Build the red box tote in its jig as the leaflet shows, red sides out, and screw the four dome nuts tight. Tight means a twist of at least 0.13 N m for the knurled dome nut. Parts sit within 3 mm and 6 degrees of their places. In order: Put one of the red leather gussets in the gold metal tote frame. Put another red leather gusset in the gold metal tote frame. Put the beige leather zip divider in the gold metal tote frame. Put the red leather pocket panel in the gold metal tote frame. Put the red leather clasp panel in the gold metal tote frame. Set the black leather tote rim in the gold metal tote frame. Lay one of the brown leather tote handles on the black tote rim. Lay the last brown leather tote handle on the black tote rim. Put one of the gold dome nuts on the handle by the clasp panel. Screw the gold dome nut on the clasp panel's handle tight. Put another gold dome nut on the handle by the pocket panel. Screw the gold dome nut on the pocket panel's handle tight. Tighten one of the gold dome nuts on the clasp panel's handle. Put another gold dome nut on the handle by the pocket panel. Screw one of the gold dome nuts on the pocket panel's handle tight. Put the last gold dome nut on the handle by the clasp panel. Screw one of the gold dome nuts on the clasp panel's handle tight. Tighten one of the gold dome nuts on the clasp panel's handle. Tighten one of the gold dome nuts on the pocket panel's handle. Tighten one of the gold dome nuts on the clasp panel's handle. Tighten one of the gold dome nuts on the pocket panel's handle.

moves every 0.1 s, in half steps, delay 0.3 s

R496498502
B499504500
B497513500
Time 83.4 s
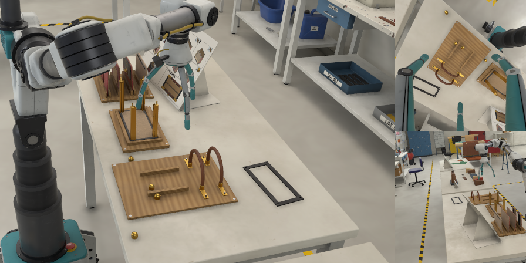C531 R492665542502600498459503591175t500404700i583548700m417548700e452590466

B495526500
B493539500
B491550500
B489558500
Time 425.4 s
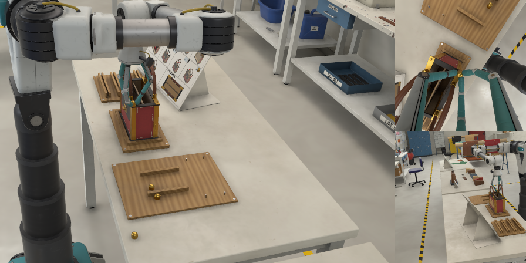C531 R461688589502600502403503475011t500486699i510506698m494507698e515597524

hold
Rt500519493i478488490m520479488
Rt500507498i493496497m507492497
Rt500499500i501500500m500501500
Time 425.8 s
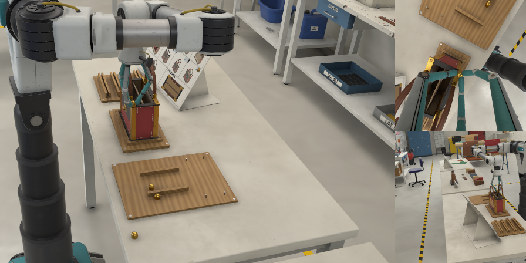C531 R461688589502600502403502477011t500485699i510506698m494507698e515598523

Rt500499500i501501500m499501500
Rt500498500i501501500m499501500
Rt500498500i501500500m499500500
Rt500494500i505502500m494503500
Rt500496500i506503500m490503500
Rt500497500
Ri503502501m495500501
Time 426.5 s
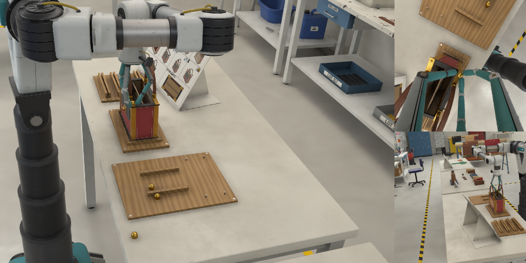C531 R461688589502600502403503477017t500483699i512508699m491509699e515597523

hold
hold
hold
Rt500499501m499500500
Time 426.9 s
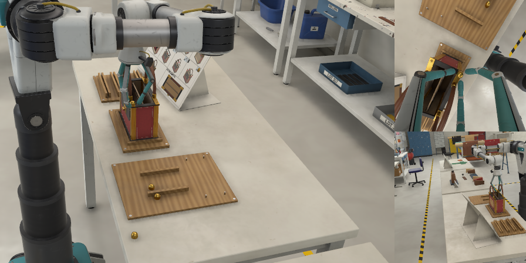C531 R461688589502600502403503477031t500478699i519511699m481511700e515597523

R496500502
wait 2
R496500500500458500500
R496500500500418500500
R496498502500384500500
R498498502500372498500e500490500
R498498502500368498500
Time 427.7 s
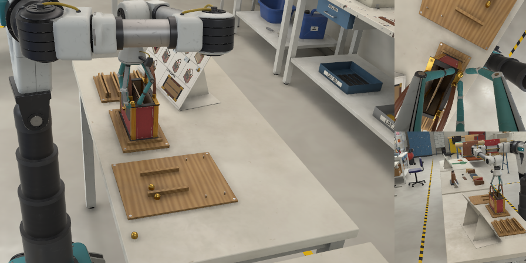C531 R461688589502600502404503474032t500477700i519511699m480511700e515598524

R498498502500374498500
R496498502500408500500
R498498502500448500500
hold
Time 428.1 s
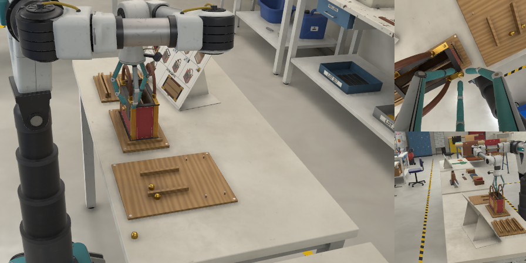C531 R463688590501600503441503419032t500477700i519511699m480511700e514596524

R498498500
hold
R496498500
hold
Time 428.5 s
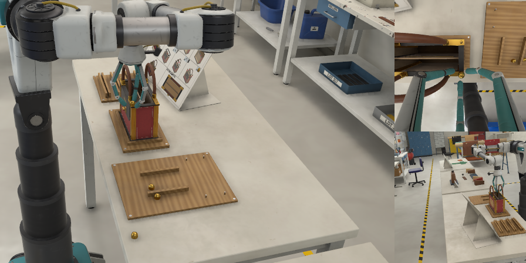C531 R463688592500600503477503403032t500477700i519511699m480511700e514596524

R498500498
hold
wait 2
R496498500
Rt500501499
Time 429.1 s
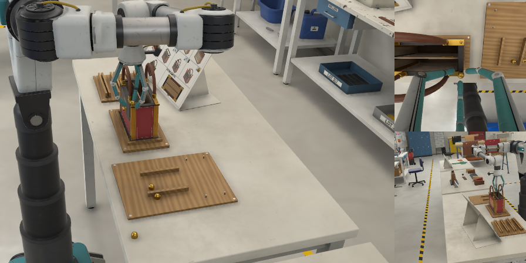C531 R463688592500600503478503403032t500477700i519511699m480511700e514596524

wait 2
Rt500504500i496497500m505497500
hold
Ri496497500m505497500
Rt500501500i496497500m505497500
Rt500499500i496498500m505497500
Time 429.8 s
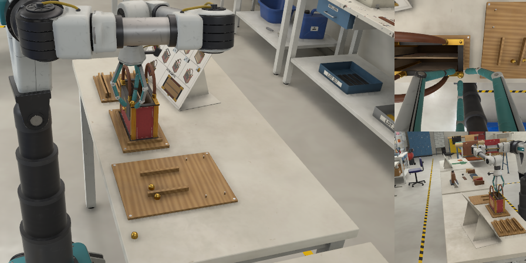C531 R463688591500600503478503403028t500479699i517510700m483510700e514596524

Ri496498500m505497500
Ri499500500m505497500
Rt500504499i496498498m504498498
Rt500512496i485492494m514492493
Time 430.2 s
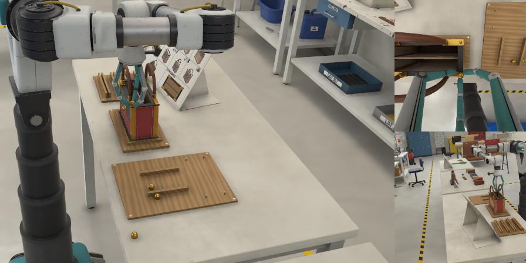C531 R463688591500600503478503403020t500479700i513507700m489506700e514596524

Rt500522492i474485488m525486487
Rt500527489i467481482m534480481
Ri469482483
Ri471483484m536481481
Rt500521493i469484484m534480482
hold
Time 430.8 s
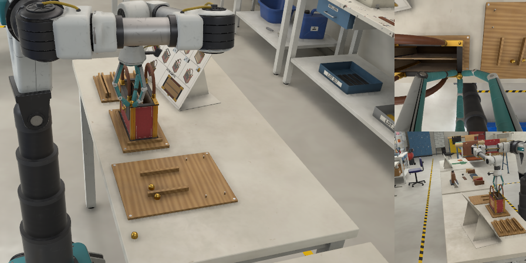C531 R463688591500600503477503403012t500485697i508505698m488506700e514596524

hold
hold
hold
hold
hold
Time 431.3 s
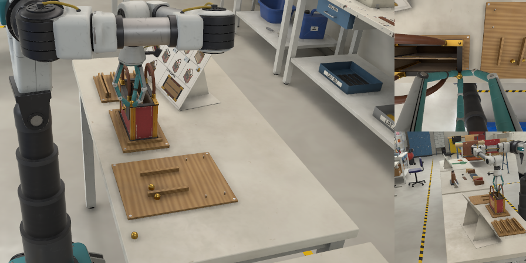C531 R463688591500600503478503403011t500487697i509505698m490507699e514596524

Rt500520492i468485483
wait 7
Ri467486483m533478481
hold
hold
R496496502500514500500
R494496502500530500500
R494496502500542500500
R494496504500548500500
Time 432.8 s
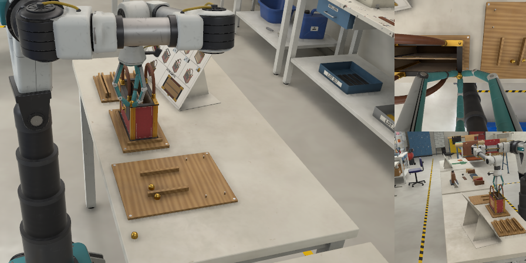C531 R463688591500600503477503403011t500487697i508505698m489506699e514596524

R494496504502548500500e502498494
R496498504502550500500
R496498502502548500500
R496498502500546500500
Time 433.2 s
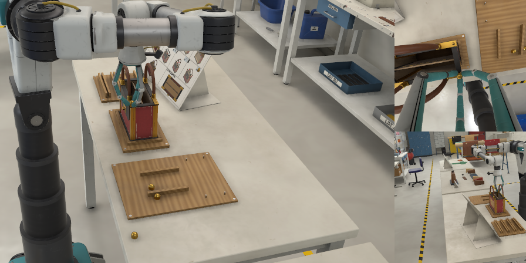C531 R463688590500600502457502410011t500487697i508505698m489506699e514597524

R496498504500534500500
R496496504
hold
hold
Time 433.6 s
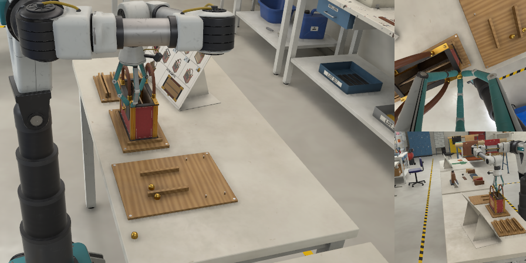C531 R463688590501600503435503424011t500487697i508505698m489506699e515597524

hold
R496498504500516500500
R496498502500530500500
R496498504500544500500t500520493m534480482
R496496504500548498500
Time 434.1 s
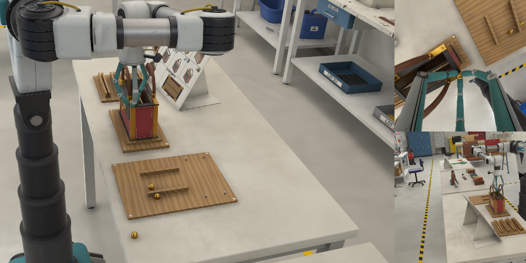C531 R463688589501600502431503428011t500487697i508505698m489506699e515597524

R496496504500548498500
R496496504500548498500
R496498504502550500500e502496494
R496498504502548500500i466487483m532477482
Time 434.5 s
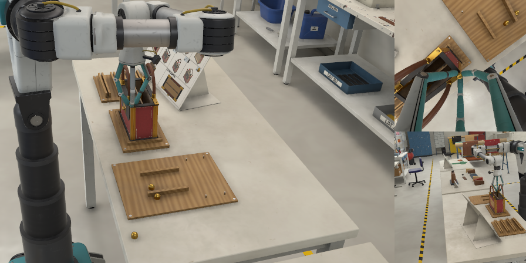C531 R462688589501600502419502442011t500487697i508505698m490507699e515598524

R496496504502534500500
R496496504500520500500i465489482m530475482
Rt500521492i471484485m530479483
R498498504
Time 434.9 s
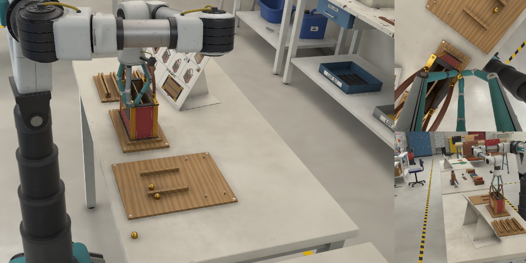C531 R462688588502600502406503466011t500487697i509504698m492508699e514597524

Ri475483486
hold
Rt500511496i487491494m514490493
Rt500501500i499500500m499500500
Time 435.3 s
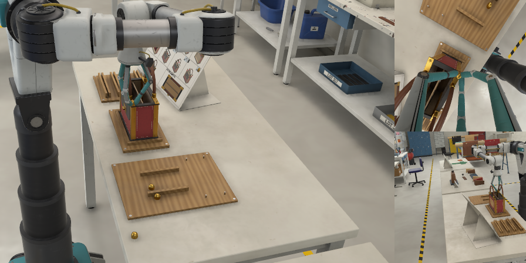C531 R461688588502600501404502474003t500488697i504504697m497506697e514597524

Rt500499500i501500500
Rt500498500i501501500m498500500
Rt500498500i502501500m498500500
Rt500498500i502501500m497500500
Rt500492501i510505501m487504501
Rt500492502i513506501m483504501
Ri511505502m488503501
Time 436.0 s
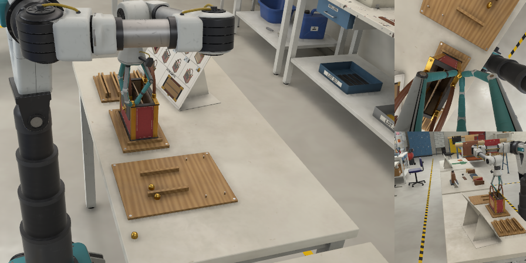C531 R461688588502600502404503474009t500485697i507506697m496508698e514597524

Rt500499501i504502501
hold
Rm501500500
hold
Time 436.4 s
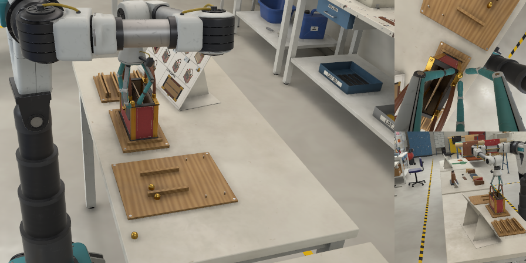C531 R461688589502600502403503474033t500477699i520511699m480512699e514597524

hold
R498498500500458500500
R498498500500416500500
R498498502500382500500
R498498502500372498500
R498496502500368498500e500488500
